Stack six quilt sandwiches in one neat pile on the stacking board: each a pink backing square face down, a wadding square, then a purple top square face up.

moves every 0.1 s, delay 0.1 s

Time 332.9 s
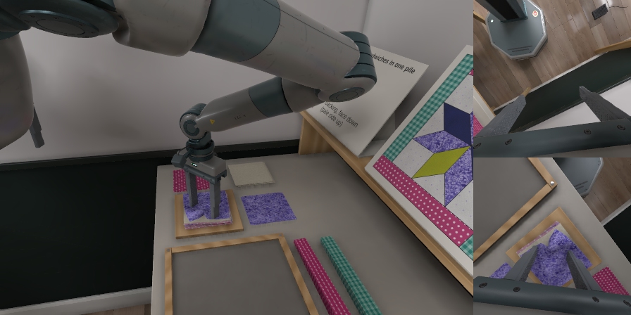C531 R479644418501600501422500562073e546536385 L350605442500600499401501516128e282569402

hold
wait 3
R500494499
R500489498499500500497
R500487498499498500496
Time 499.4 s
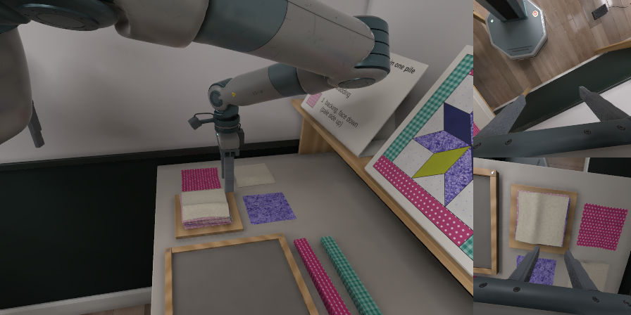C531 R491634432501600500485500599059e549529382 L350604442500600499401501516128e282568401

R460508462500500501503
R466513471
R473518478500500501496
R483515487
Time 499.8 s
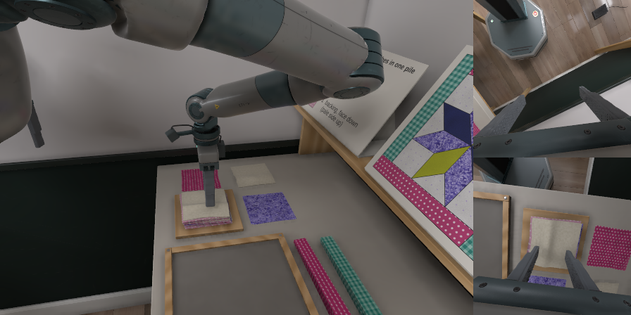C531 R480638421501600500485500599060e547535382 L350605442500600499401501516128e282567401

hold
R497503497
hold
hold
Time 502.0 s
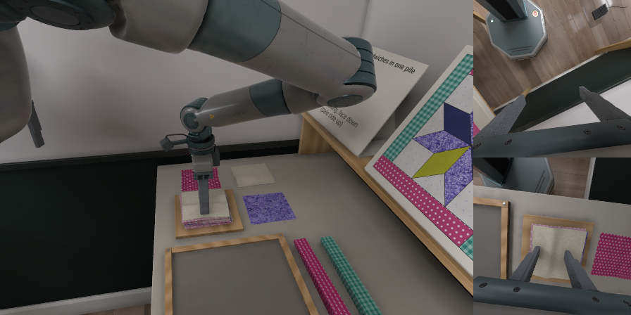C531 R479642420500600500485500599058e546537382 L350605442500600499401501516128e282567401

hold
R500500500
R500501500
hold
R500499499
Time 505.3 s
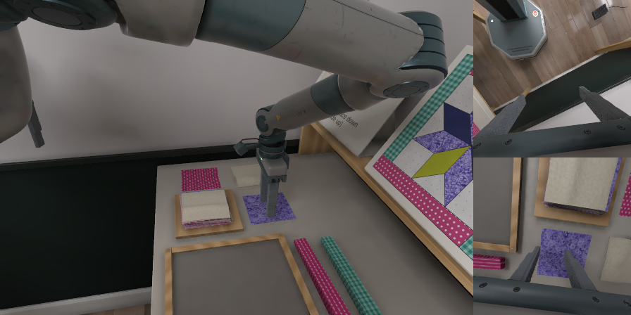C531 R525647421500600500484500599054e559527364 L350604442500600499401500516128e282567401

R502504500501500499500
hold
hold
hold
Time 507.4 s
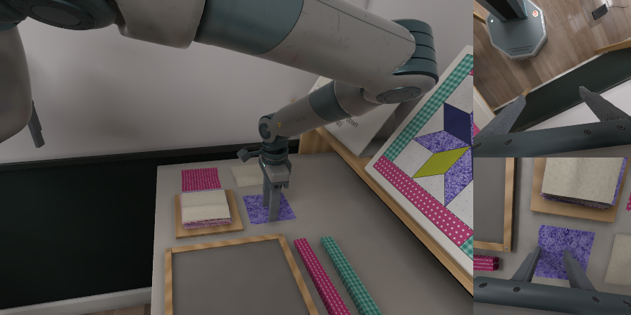C531 R525650423501600500484500599054e558529365 L350604442500600499401500516128e282567401

hold
R499500500
R499500499
hold
R500500499
R500501499
R499499499
R499499499
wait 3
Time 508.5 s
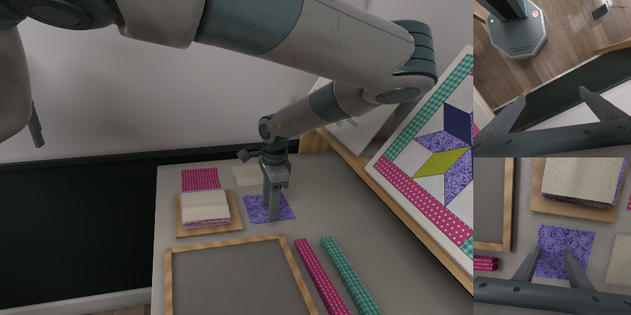C531 R525650423501600501484500599054e558529365 L350605442500600499401500516128e282567401

R500499499
R500499499500500500492
hold
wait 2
R499500499500501500492
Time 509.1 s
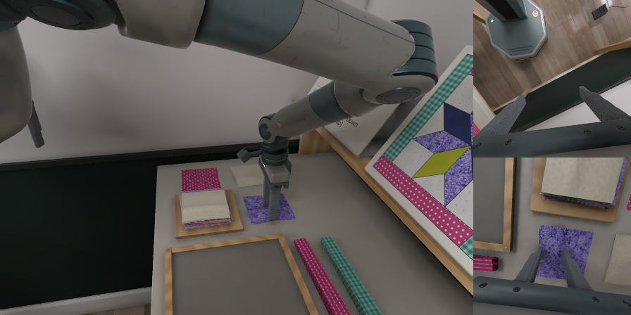C531 R525650423501600500484500599046e558529365 L350604442500600499401501516128e282567401

hold
hold
hold
R499499499500500500490
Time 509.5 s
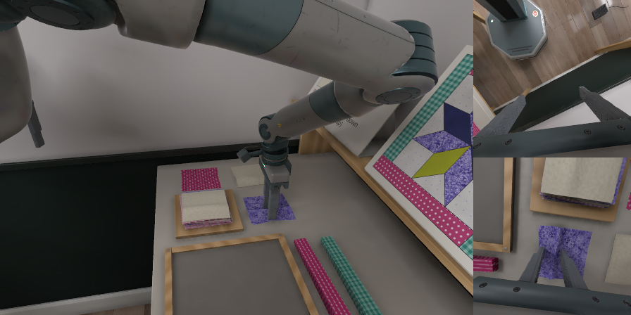C531 R525650423501600501485500599038e558529365 L350604442500600499401501516128e282567401

hold
hold
hold
R500500499500500500490
R500500499500500500490
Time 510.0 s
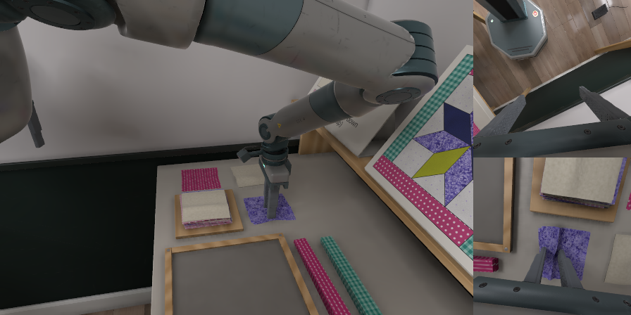C531 R525650423501600500485500599019e558529365 L350605442500600499401500516128e282567401

hold
hold
R500499500500500500491
hold
R500500499500500500495
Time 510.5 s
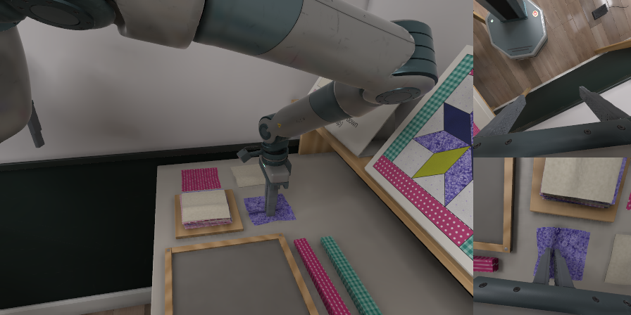C531 R525650423501600500485500599009e558529365 L350605442500600499401501516128e282567401

hold
R499500499
hold
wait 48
R499491500500499500500
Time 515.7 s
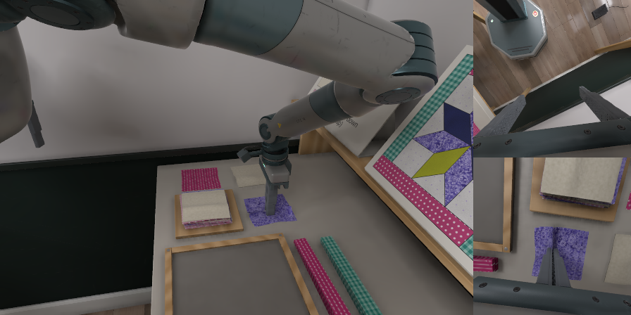C531 R525650423501600500485500599002e558529365 L350604442500600499401501516128e282567401

R499481500
R499471502
R499465503500499500500
R498460505
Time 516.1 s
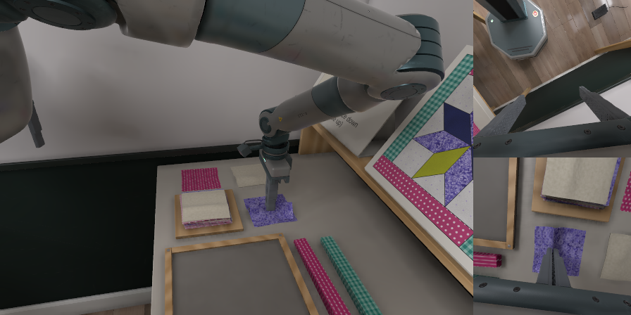C531 R525643423501600500484500599002e559526363 L350604442500600499401500516128e282567401

R498457506
R498456506
R498455507
R497457508
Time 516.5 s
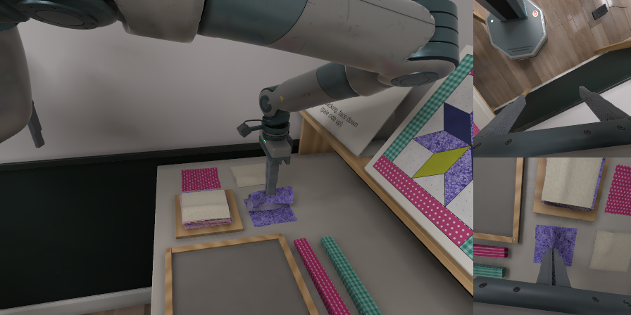C531 R525630425501600501483500599002e562520361 L350604442500600499401500516128e282567401

R497459508
R497463508
R498468507e502486503
R498478504
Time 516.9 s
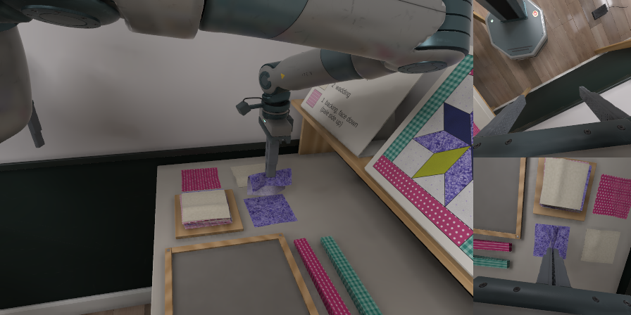C531 R524618428501600501483499599002e563515361 L350605442500600499401500516128e282567401

hold
hold
hold
hold
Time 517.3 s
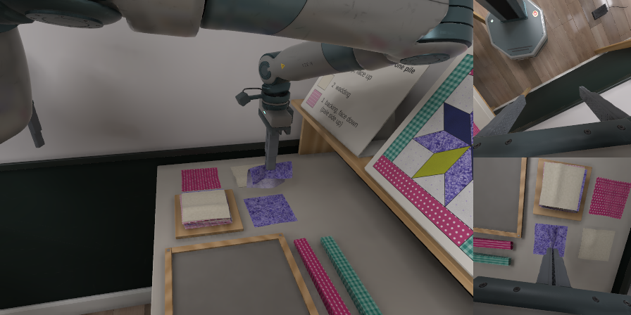C531 R524615429501600500483500599002e563514361 L350604442500600499401500516128e282568401

hold
hold
hold
hold
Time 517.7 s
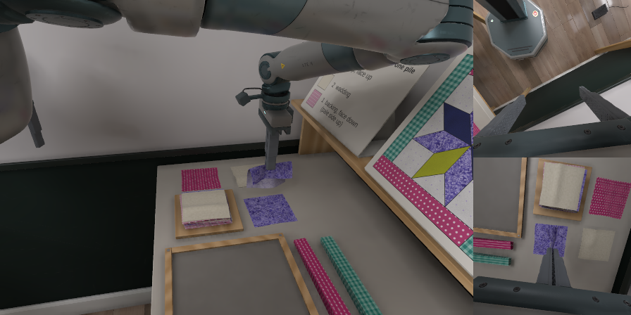C531 R524615429501600500483500599002e563514361 L350604442500600499401500516128e282568401

hold
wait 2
R490497504
R481495508
R470494512501501500500
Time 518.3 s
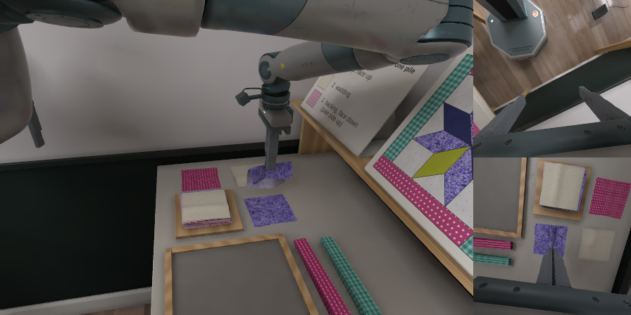C531 R523615429501600500483500599002e562514363 L350604442500600499401500516128e282568401

R464494513
R459496514
R457497514500501499500
R453498513
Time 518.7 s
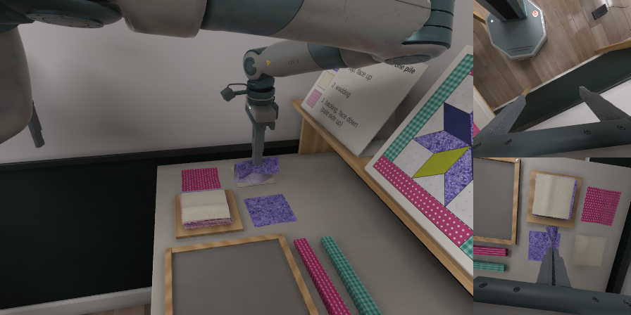C531 R512614434501600501484499599002e559516371 L350605442500600499401500516128e282568401

R449498512500501500500
R444499509e478510538
R440502507
R439505504
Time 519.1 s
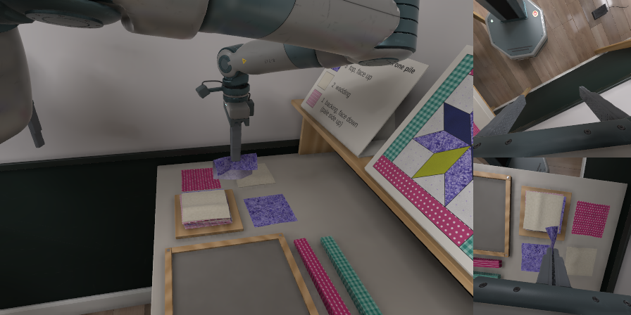C531 R496614437501600501485499599002e552519382 L350604442500600499401500516128e282567401

R442509502
R454511500
R468514499
R482519496498500500500
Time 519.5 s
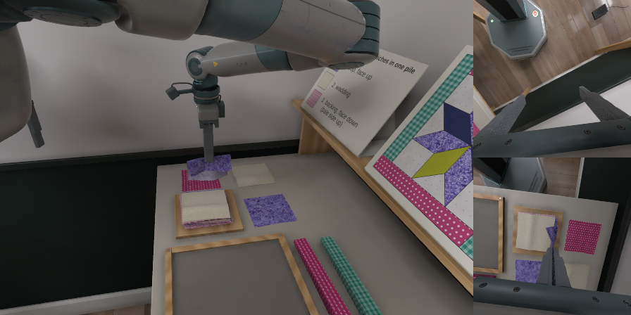C531 R479617438501600501485499599002e545525391 L349605442500600499401501516128e282567401

R492524494494500499500
R499524489489500499500
R502521484484500498500
R503517480479500497500
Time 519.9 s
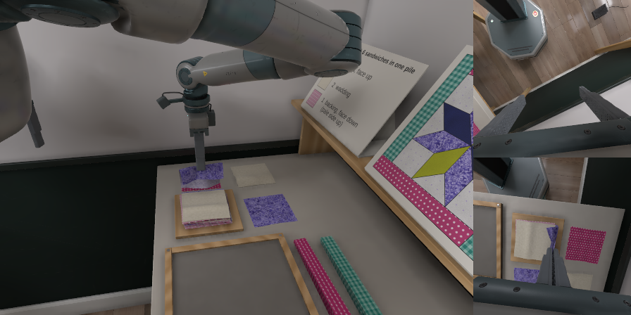C531 R476624436502600493485507599002e540529395 L350604442500600499401501516128e282567401

R503514477477500496500
R503513476475500496500e474509524
R502512476475500496500
R503510477476500497500
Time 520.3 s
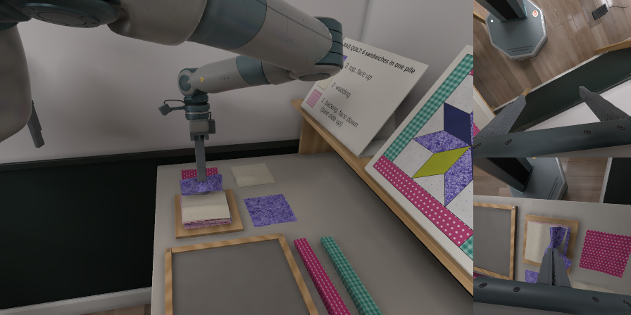C531 R477629429506595469486532594002e533532401 L349605442500600499401501516128e282567401

R503508479477500497500
R503507480480500497500
R502506483482500497500
R501504488488500498500
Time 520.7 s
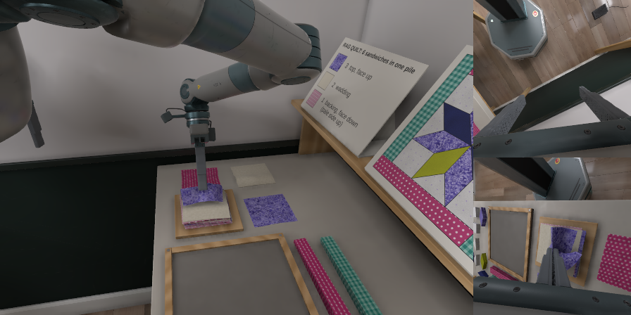C531 R478632423509584447488554583002e526536406 L349605442500600499401501516128e282567401

hold
R501500497
hold
hold
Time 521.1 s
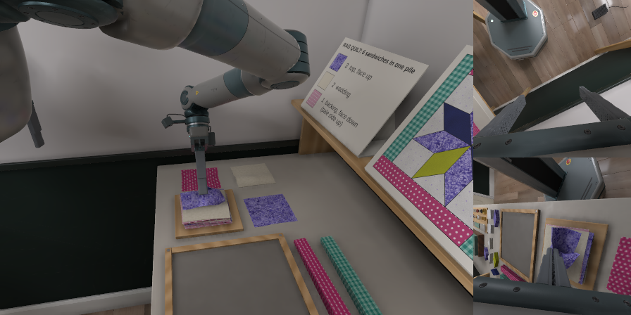C531 R479633421510579440489561579002e523538407 L349605442500600499401501516128e282567401

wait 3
R501499499
R501500498
hold
hold
R501499499
hold
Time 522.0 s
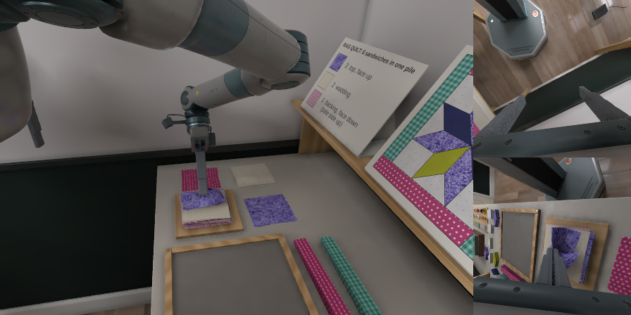C531 R479633421510580440489561579002e524538407 L349605442500600499401501516128e282567401

hold
R500495501504500501500
R499492503509500502500
R499488506515500502500
R498486508518500503500
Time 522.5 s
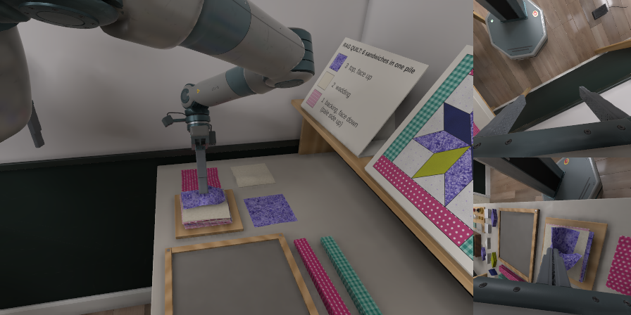C531 R479631422509584446488555583002e527536405 L349605442501600499401501516128e282567401

R498484509521500503500
R497483510522500504500
R497482511523500504500
R497482512523500504500
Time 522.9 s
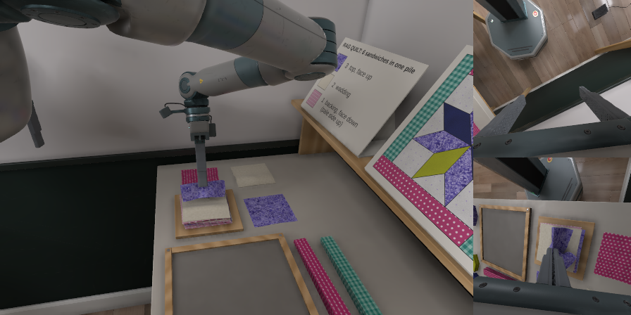C531 R478626425506594467486533593002e536530399 L349605442501600499401501516128e282567401

R498483512523500504500
R498484513522500504500
R497485512519500503500
R497487510516500503500
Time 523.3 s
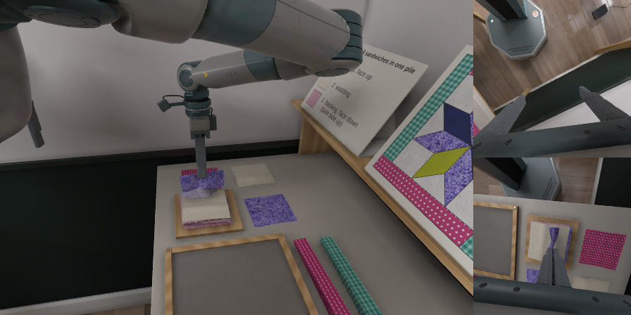C531 R477621430502600491485510598002e544527392 L350605442500600499401501516128e282567401

R497492507511500502500
hold
R499498501
hold
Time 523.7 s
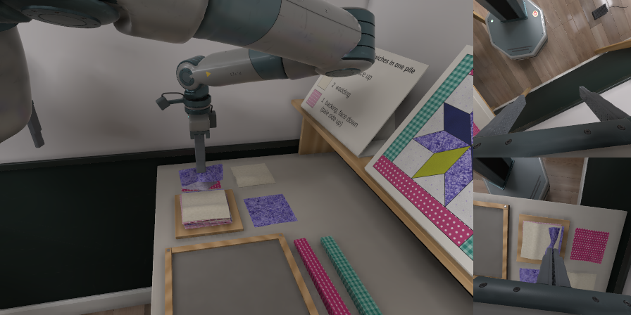C531 R477620432500600500485500599002e546526389 L350605442500600499401501516128e282567401

hold
hold
hold
hold
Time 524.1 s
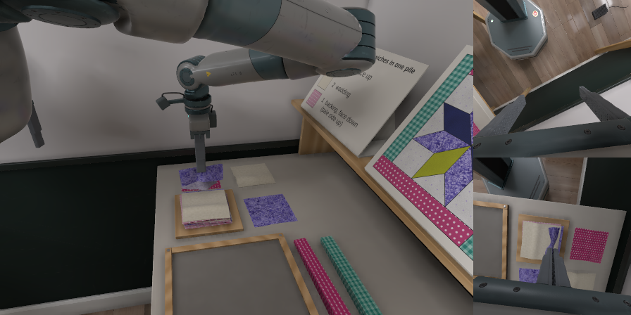C531 R477620432500600500485500599002e546526389 L350605442500600499401501516128e282567401

R500499499501500500500
hold
hold
hold
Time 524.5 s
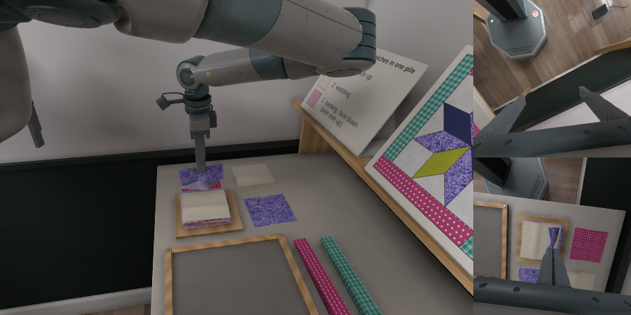C531 R477620432500600501485499599002e546526389 L350605442500600499401501516128e282567401

R500500499504500500500
R500502499508500501500
R500503498513500502500
R499504498516500502500
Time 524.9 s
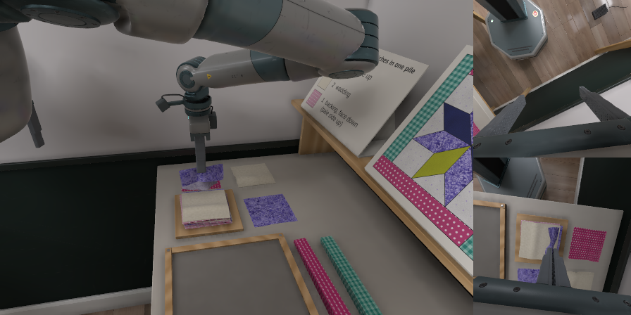C531 R477620432500600507485493599002e548527386 L349605442500600499401501516128e282567401

R500504498518500502500
R499504498518500503500e511508475
R500503499517500503500
R499502499515500502500
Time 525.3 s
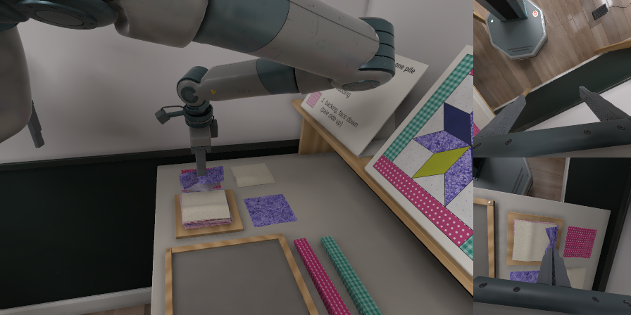C531 R477622432497597526486474595002e552530378 L350605442500600499401501516128e282567401

R499501499510500502500
R499500499506500501500
hold
R500499499
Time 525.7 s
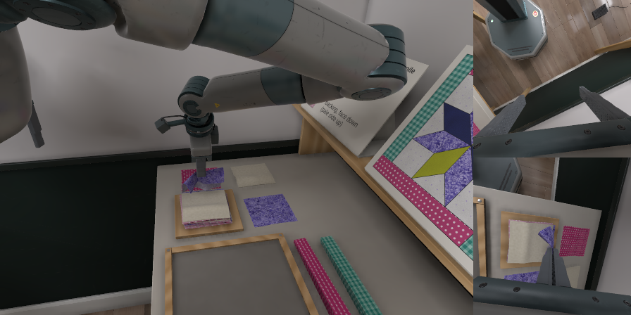C531 R477622431496594534486466593002e553531374 L350604442500600499401501516128e282567401

hold
hold
hold
hold
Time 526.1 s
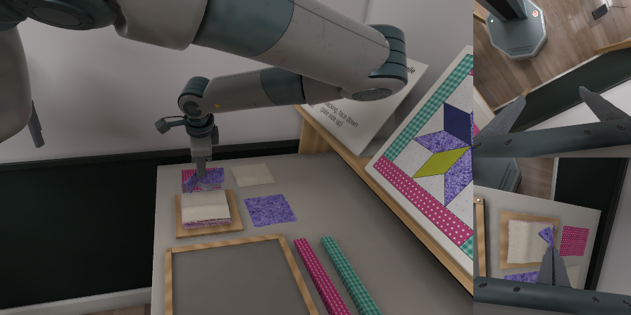C531 R477622431496594534486465593002e553531374 L350605442500600499401501516128e282567401

hold
hold
hold
hold
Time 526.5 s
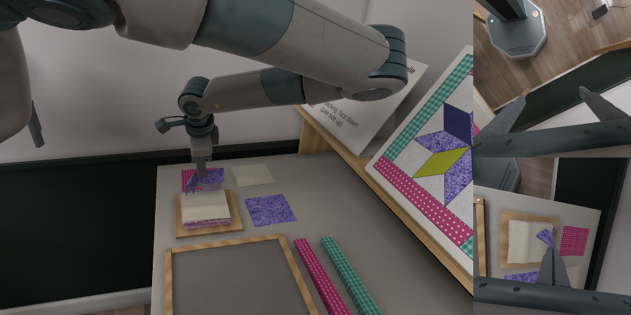C531 R477622431496594534486465593002e553531374 L350605442500600499401501516128e282567401

hold
hold
hold
hold
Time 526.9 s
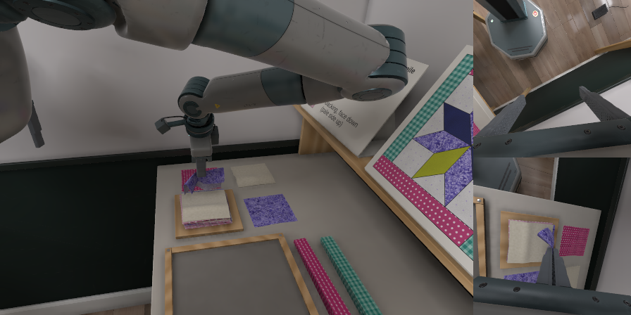C531 R477622431496594534486465593002e553531374 L350605442500600499401501516128e282567401

hold
hold
R500499500496500499500
R500500502492500499500
R499500503487500498500
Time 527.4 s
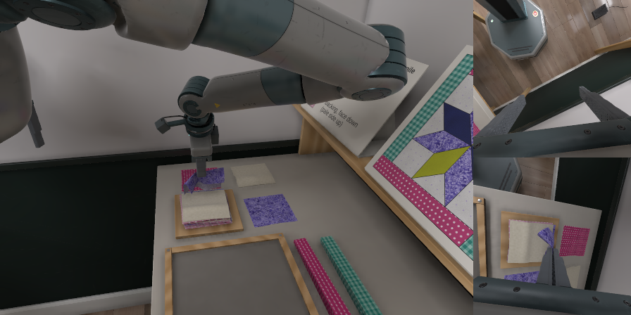C531 R477622432496595531486468594002e552531376 L350604442500600499401500516128e282567401

R499500504485500498500
R498498503485500498500
R499498502486500498500
R499498501490500499500
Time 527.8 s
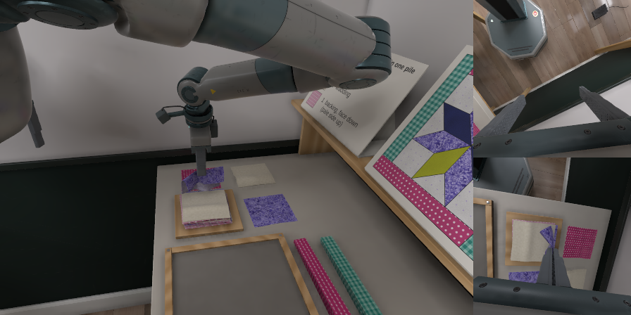C531 R477622433498599516485484598002e549528383 L350605442500600499401501516128e282567401

hold
hold
hold
hold
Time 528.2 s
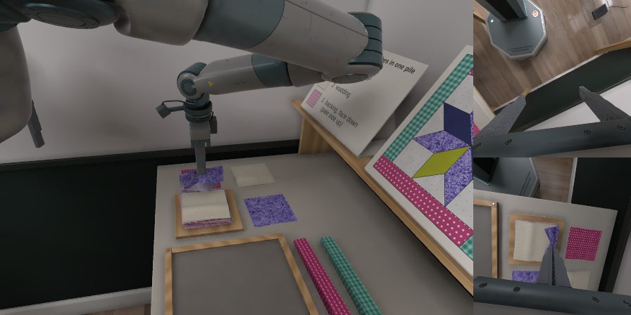C531 R477622433499599511485489598002e548528386 L350605442500600499401501516128e282567401

hold
hold
hold
hold
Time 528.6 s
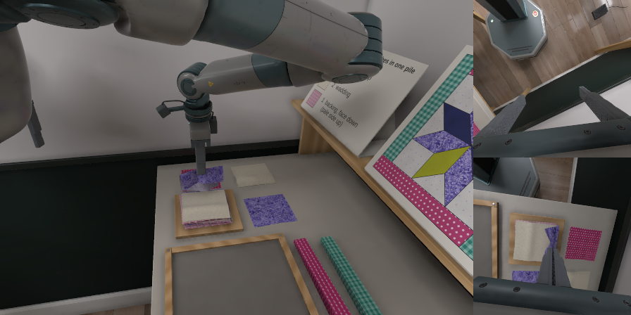C531 R477622433499599511485489598002e548528386 L350605442500600499401501516128e282567401

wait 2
R500499495
R500500491
R500503490500500499500
R501506491
R501509492499500499500
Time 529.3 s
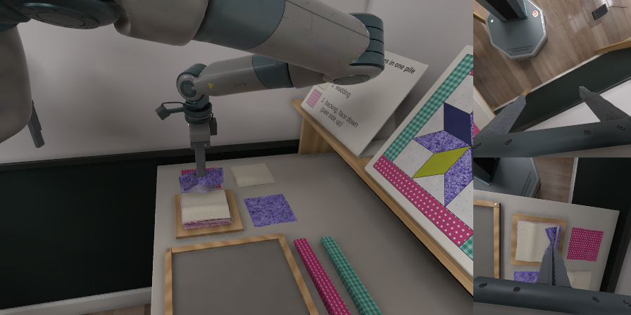C531 R477623431499599511485489598002e548529385 L350604442500600499401501516128e282567401

R501510491498500500500
R501511490496500500500
R502512488495500499500
R502512487493500499500
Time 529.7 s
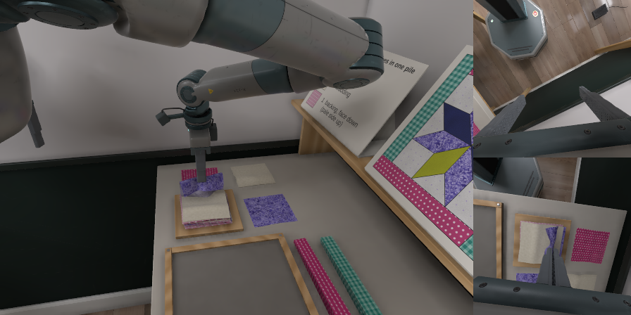C531 R477627428500600508485492599002e548530384 L350605442500600499401501516128e282567401

R502511487493500499500
R502508491494500499500
R501504494
Re498497505
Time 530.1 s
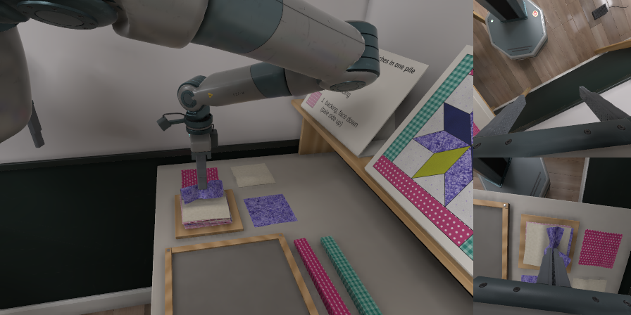C531 R478630425501600501485499599002e547531385 L350605442500600499401501516128e282567401

hold
hold
hold
hold
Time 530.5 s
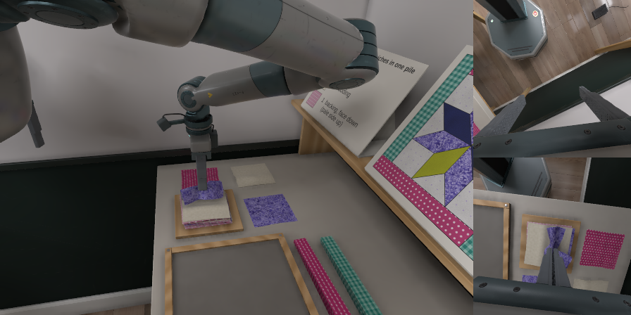C531 R478630425501600501485499599002e547530386 L350605442500600499401501516128e282567401

hold
R499494501501500500500
R499489503502500501500
R499485506503501501500
R499484508504501501500
R498485511505502501500
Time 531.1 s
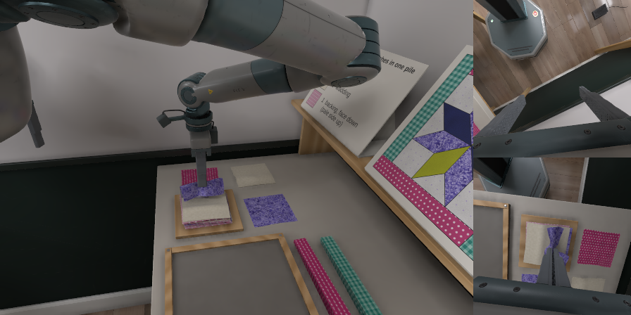C531 R477626427500600503486497599002e547529385 L350605442500600499401501516128e282567401

R498487514506503501500
R497489517507504501500
R497491520507504501500
R496494523505504500500
